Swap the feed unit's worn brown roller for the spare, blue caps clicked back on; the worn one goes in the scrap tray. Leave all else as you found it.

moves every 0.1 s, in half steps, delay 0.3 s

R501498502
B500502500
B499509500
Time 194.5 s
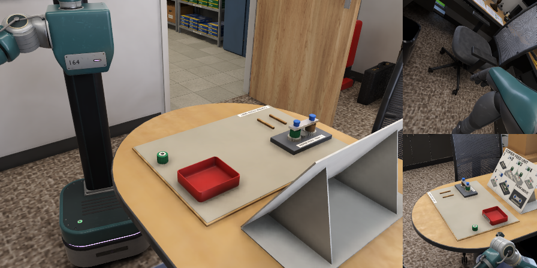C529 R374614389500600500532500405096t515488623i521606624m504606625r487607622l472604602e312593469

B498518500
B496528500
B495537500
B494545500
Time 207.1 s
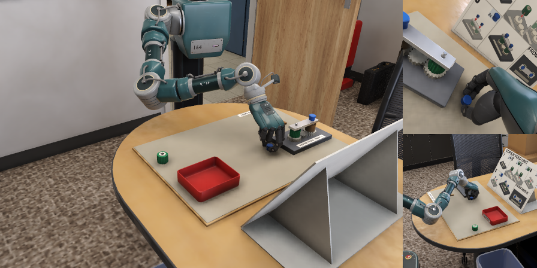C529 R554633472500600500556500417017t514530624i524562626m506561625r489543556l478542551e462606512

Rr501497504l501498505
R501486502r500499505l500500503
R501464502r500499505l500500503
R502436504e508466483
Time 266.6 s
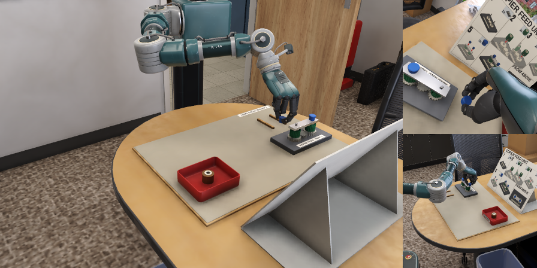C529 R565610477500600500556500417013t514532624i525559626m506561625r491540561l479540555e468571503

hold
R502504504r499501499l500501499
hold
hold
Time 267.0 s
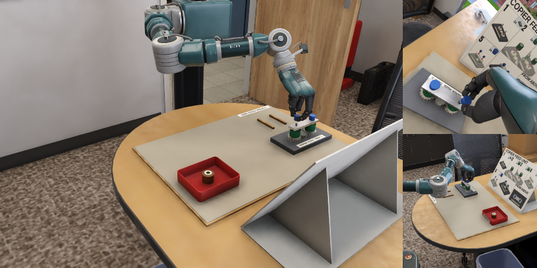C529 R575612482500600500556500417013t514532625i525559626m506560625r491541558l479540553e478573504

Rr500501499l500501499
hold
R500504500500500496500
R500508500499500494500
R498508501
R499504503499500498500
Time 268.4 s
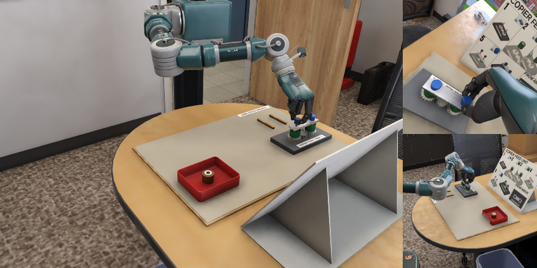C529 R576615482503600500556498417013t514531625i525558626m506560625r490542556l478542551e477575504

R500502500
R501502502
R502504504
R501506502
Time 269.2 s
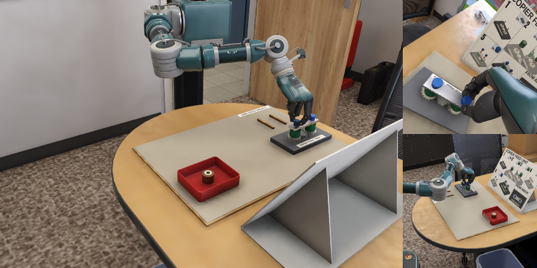C529 R575616482503600500556498417013t514531625i525558626m506560625r490543555l478542551e476576504

Rt501507498i499496499m500497499
Rt500501500i500499500m500499500
Rt500499500i500501500m500501500
Rt500498500i500502500m500502500
Rt500498500i500502500m500503500
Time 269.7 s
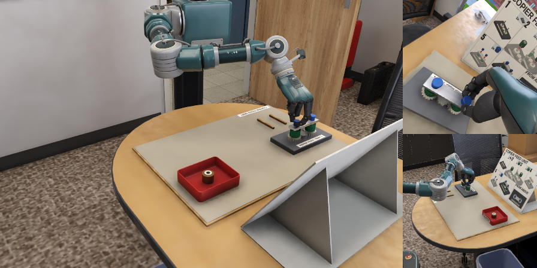C529 R575616482503600500556498417013t514531625i525559626m506560625r490543555l478542551e476576504

Rt500498500i500503500m500503500
Rt501495499i499509499m500506499r500499502l500499501
Rt501497499i499507499m500504499r500498506l501498505
Rm500503500r500498504l500498503
Ri499501500r499500505l501498506
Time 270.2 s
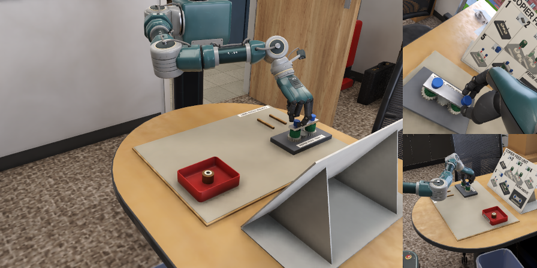C529 R575616482503600500556498417020t514528625i525562626m506564626r490543555l478542551e476576504

R501492502t500501500r500499504
R501476502500500504500r500499504
R506470495501502506500i500499500r500499503l500500502
R518478478r500500502
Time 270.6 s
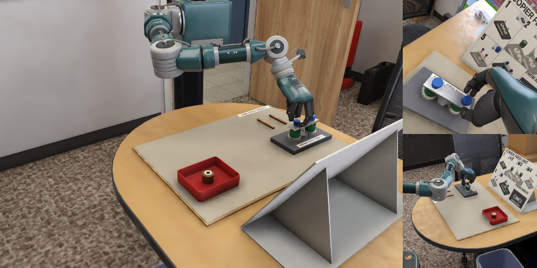C529 R575616482503600500556498417027t515526624i524568625m506568625r490541560l478540555e476576504

R521494470l500500501
R513510481r500500501
R504518494
R500520500
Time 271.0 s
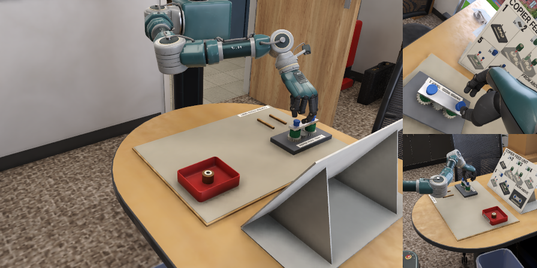C529 R577612478500600500555500417026t515526624i524567626m506568625r490540565l479539559e480573505

R498520501
hold
hold
R501498502t499493501i500506500m500505500
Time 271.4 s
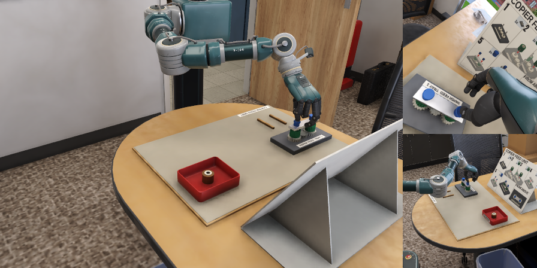C529 R578614477501600500555500417026t515526624i524567626m506568625r490540566l479539559e481574505

R500476504t499486501i500511500m500511500
R495444518t499478500i500516500m500516500e494468496
R485422538t500486500e488458494
R475424560498498501500t501494500e481458493
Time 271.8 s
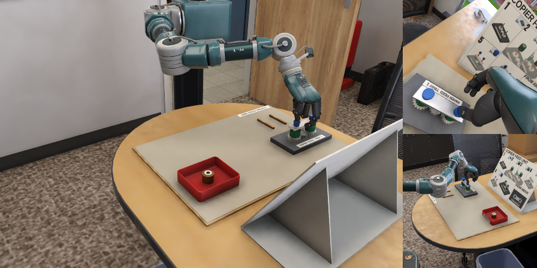C529 R578613477500600501555501417031t515524624i524570626m506570625r490540566l479539559e482574505

R471436574t501501500
R471442575
R475446569
R481462553
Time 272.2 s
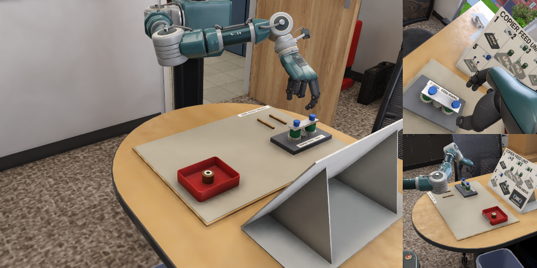C529 R575599485500600500556500417061t515508625i524584626m506584625r490540566l479539559e479567504

R486476535
R492490517
hold
hold
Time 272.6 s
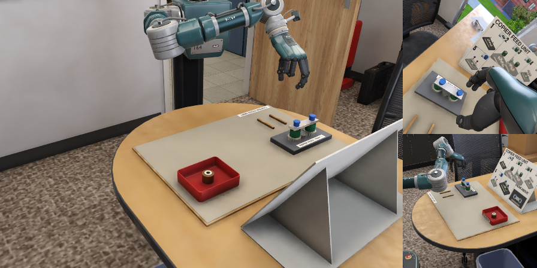C529 R570590497500600500556499417060t515509625i524584626m506584625r490540566l479539559e476562504

hold
hold
hold
hold
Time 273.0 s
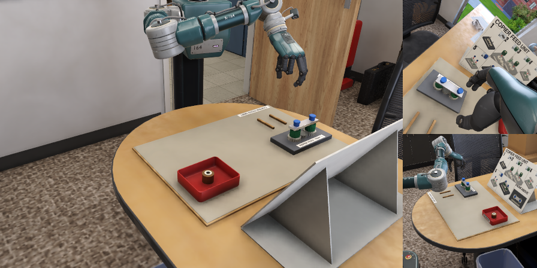C529 R569589499500600500556500417060t515509625i524584626m506584625r490540566l479539559e475561504

hold
hold
hold
hold
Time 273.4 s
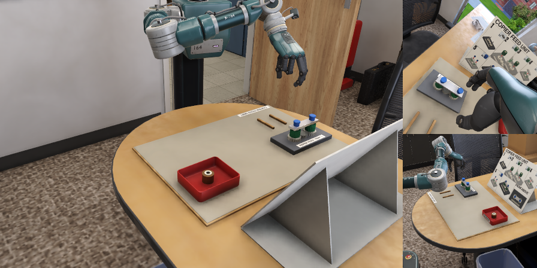C529 R569589499500600500556500417060t515509625i524584626m506584625r490540566l479539559e475561504

hold
hold
hold
hold
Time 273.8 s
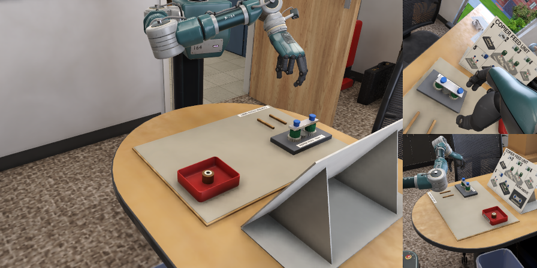C529 R569589499500600500556500417060t515509625i524584626m506584625r490540566l479539559e475561504

done
